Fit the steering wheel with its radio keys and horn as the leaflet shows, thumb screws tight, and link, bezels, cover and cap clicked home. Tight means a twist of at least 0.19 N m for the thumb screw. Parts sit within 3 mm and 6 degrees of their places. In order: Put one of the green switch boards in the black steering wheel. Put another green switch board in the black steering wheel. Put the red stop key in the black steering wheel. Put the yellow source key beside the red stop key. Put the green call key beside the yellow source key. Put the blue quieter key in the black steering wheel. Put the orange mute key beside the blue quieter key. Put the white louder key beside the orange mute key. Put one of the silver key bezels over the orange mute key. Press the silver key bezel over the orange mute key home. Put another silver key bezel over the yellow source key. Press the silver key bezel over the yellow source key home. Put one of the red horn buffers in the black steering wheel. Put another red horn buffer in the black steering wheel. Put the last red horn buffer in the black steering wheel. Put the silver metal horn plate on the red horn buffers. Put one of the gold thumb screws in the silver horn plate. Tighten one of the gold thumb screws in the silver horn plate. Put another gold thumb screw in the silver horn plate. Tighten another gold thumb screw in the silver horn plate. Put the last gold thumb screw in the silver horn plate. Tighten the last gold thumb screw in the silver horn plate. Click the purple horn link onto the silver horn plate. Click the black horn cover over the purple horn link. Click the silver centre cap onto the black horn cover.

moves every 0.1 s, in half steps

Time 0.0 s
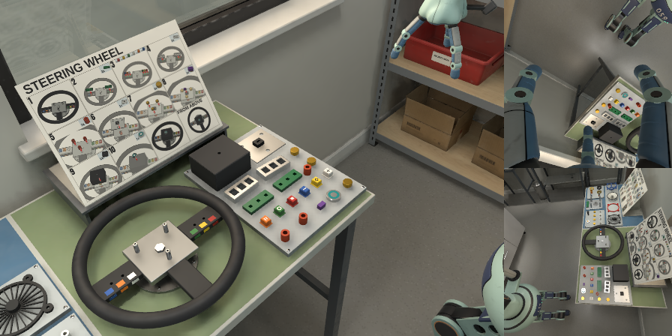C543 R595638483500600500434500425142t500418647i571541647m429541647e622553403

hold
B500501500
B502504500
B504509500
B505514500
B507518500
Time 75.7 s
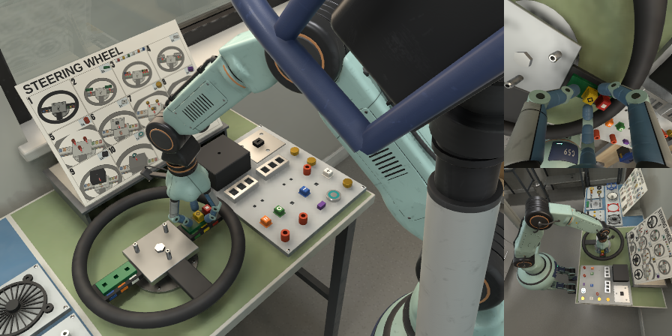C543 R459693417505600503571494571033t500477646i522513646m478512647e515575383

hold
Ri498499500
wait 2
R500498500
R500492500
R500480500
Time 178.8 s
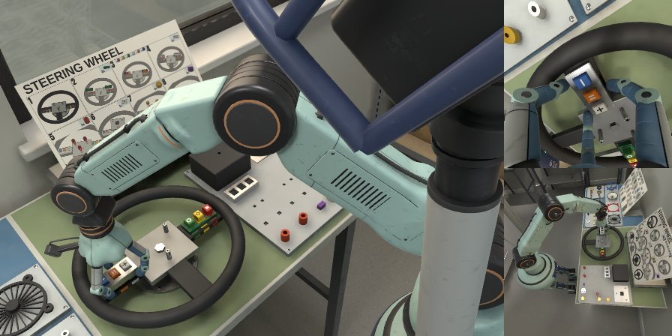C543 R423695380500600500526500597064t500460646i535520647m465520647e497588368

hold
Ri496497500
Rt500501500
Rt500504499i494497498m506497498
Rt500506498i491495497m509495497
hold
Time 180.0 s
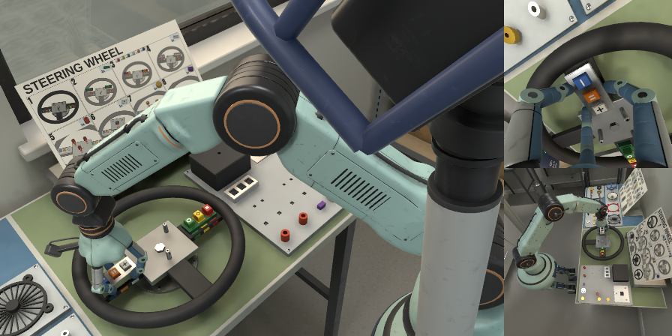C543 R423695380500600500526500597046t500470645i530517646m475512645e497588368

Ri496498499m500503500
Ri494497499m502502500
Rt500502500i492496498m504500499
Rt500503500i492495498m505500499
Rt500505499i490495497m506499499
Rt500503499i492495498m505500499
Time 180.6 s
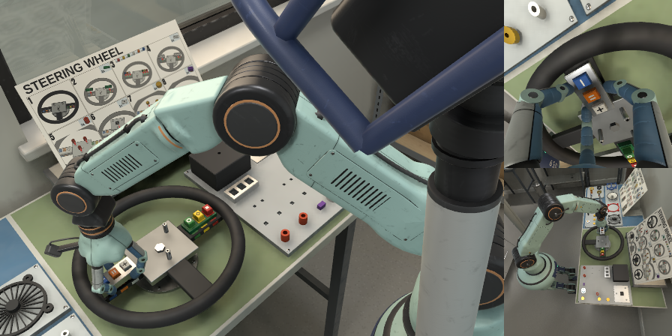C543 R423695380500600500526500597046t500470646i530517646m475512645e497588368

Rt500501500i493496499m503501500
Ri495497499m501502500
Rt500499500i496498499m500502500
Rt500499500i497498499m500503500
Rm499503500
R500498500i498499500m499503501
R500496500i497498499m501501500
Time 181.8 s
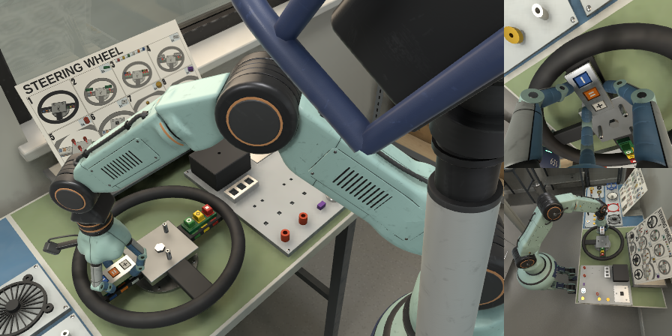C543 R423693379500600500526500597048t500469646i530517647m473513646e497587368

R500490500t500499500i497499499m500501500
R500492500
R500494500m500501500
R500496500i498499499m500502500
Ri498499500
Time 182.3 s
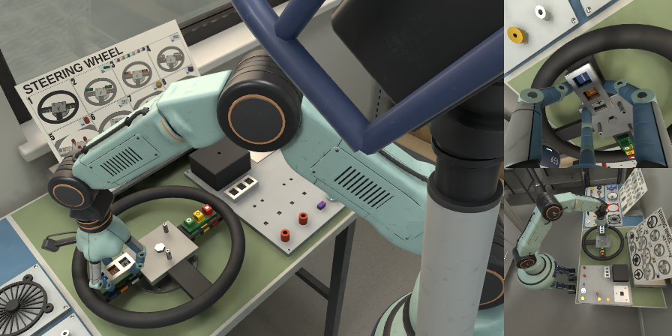C543 R423691379500600500526500597049t500468646i530518647m472513646e498586368

hold
hold
hold
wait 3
Ri498499499
R499500501t500499500
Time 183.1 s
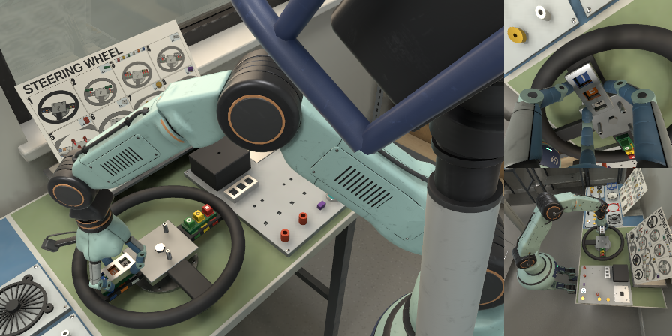C543 R423691379500600500526500597050t500468646i530518647m472514646e498586368

R499502501
R500504500
R500504500t500502499i496498499m503499499
R500504500t500505499i494496498m506497498
R500504500t500505499i492495498m507496498
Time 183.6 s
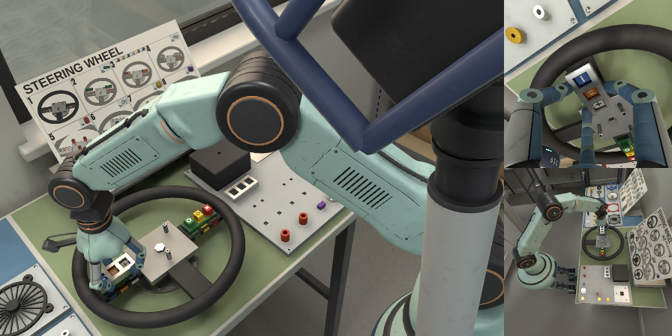C543 R423692380500600500526500597047t500469646i530517647m473513646e498586368

R500504500t500505499
R500504500t500502499i492496498m504499499
R500504500t500501500i494497499m502502500
R500504500t500499500i495497499m501504500
R500504500i496497499m500504500
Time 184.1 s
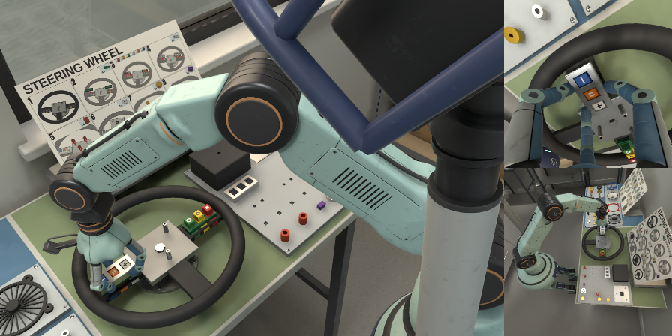C543 R423693380500600500526500597046t500470646i530518647m474512645e497587368

R500504500t500499500i497497499
R500504500t500499501m500503501
R500502500i497498500
Ri496498499m501501500
Ri497499500m501501500
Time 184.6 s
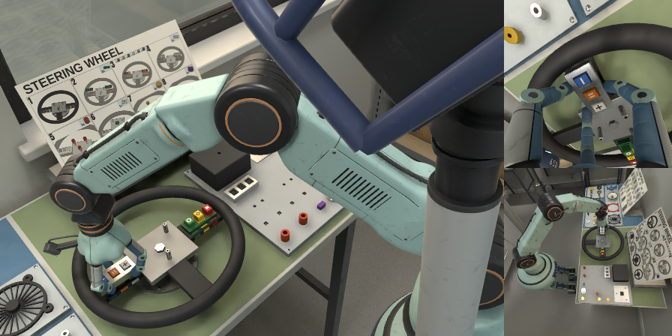C543 R423694380500600500526500597049t500468647i530517647m473513646e497587368

hold
Rm500501500
hold
Rt500499500i498499499m500502500
hold
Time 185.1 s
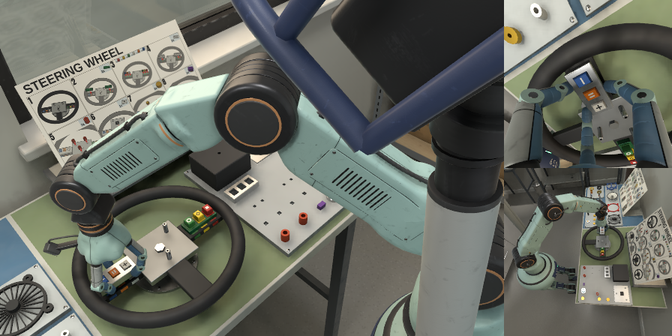C543 R423694380500600500526500597049t500468647i530518647m472514646e497587368

hold
hold
R501500501
hold
R500502500
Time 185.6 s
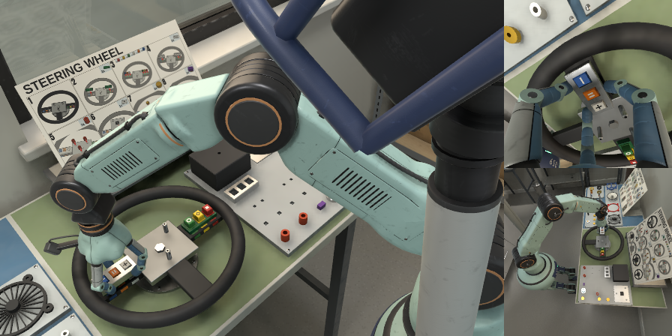C543 R423694380500600500526500597050t500467647i531518647m472515646e497587368

hold
R500502500
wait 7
R500502500
hold
R500502500
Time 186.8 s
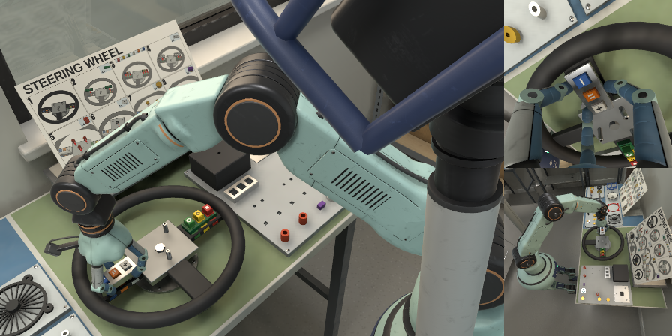C543 R423694380500600500526500597050t500467647i531518647m472515646e497587368

R500502500
R500502500
R500502500
R500502500
hold
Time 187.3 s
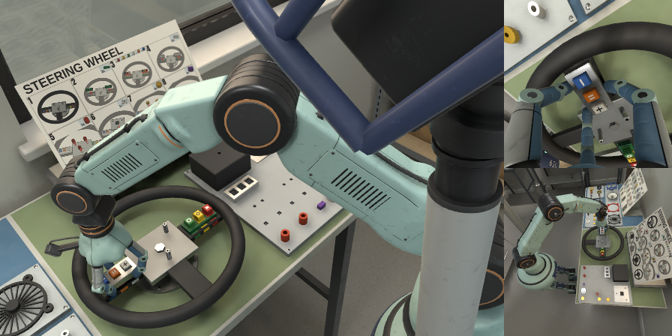C543 R423695380500600500526500597050t500467647i531518647m472515646e497588368

Rt500501500m501500500
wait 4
R500502500m500501500
hold
R499504499
hold
R500504500
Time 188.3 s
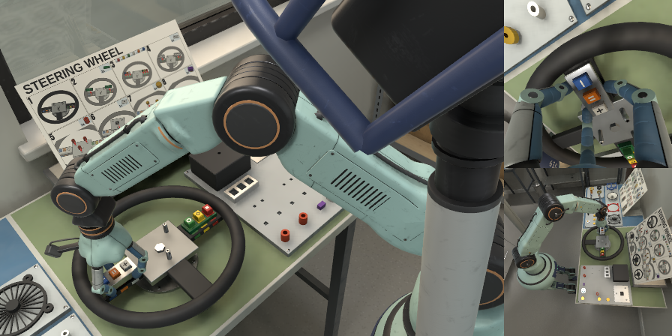C543 R423695380500600500526500597050t500467647i530518647m472515646e496588368

R500504500
R500504500
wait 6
Ri499499500
Ri499500500
Rt500498500i502501500m498501500
Rt500495500i504502500m496502500
hold
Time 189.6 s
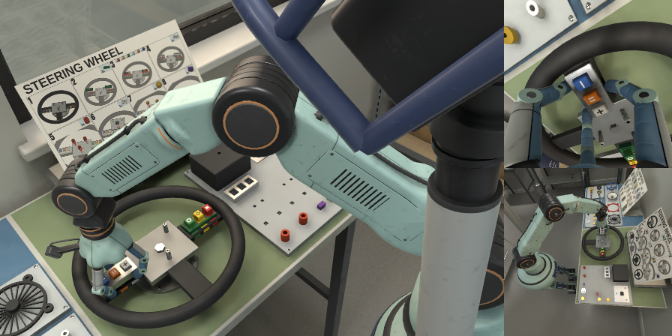C543 R423696380500600500526500597054t500465647i532519647m470516646e496588368

Rt500496500i502501500m497502500
Ri499500500m498502500
hold
hold
Rm500501500
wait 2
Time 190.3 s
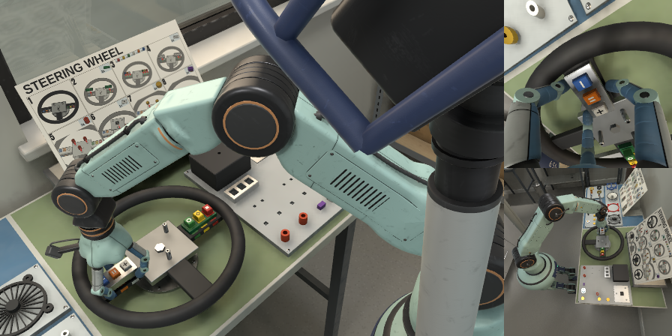C543 R423696380500600500526500597060t500462647i533519647m467519646e496588368

R500496500
R500490500
R500486500
R500486500
R499486499
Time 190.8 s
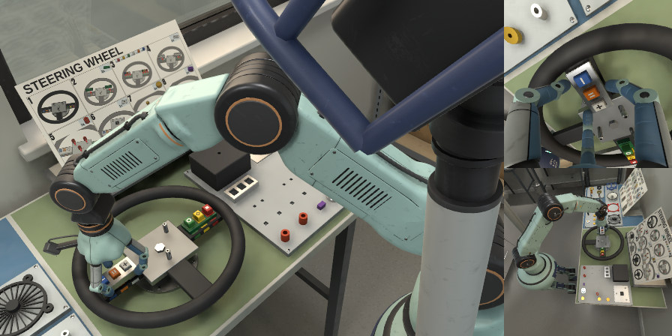C543 R423693380500600500526500597060t500462647i533519647m467519646e497587368

R496486498500502500500t500506500i495497500m504498500
R496490498
R496494498i495497500m504498500
Ri498499500m501500500
Rt500507498i491495497m509495498
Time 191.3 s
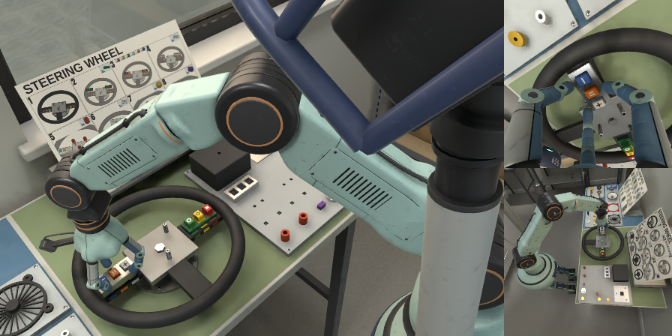C543 R422691379500600500527500596049t500468647i527516647m471517646e497587368

Rt500505500i496497500m504498500
Rt500505500i497498500
Rt500500501
Rt500509497i489493496m512493496
Rt500501500i500499500m502499500
Rt500506498i493496498m507496498
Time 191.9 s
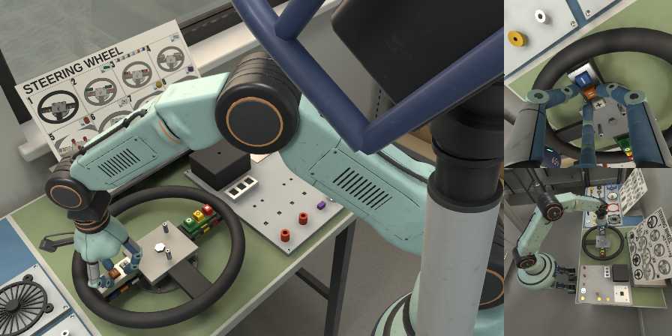C543 R422691379500600500527500596027t500477645i518510645m481511644e497587368

Rt500496501i505503502m496502502
R499502501t500497501
R499504501i505503502
R500506500
R500508500
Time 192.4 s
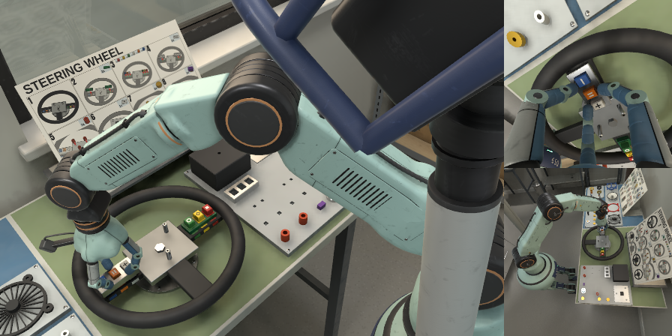C543 R422691379500600500527500596035t500474646i522513646m478513646e497587368

R500510500
R500510500
R500512500m498501501
R500514500
Rt500499501i502502501
Rm498502501
Ri503502501
Rt500498501
Rm497502502
R500514500
hold
Rt500497501
Ri504502502
Rm496502502
hold
R500510500
R500506500t500496501
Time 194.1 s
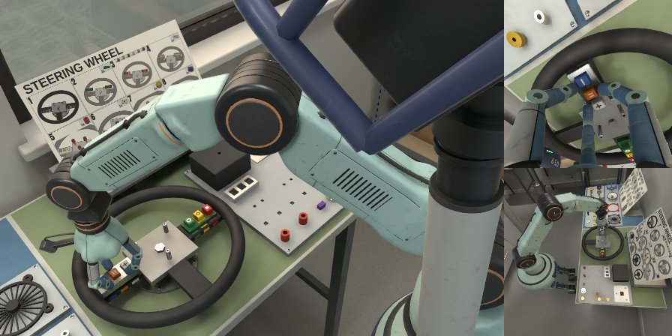C543 R422692379500600500527500596036t500474646i522513646m478513646e497587368

R500502500
R500498500i504502502m496502502
R500498500t500500501
Rt500502499i499500499
Ri498499498
Rt500502499i497499499m499500500
Rt500495500i504502499m495503499
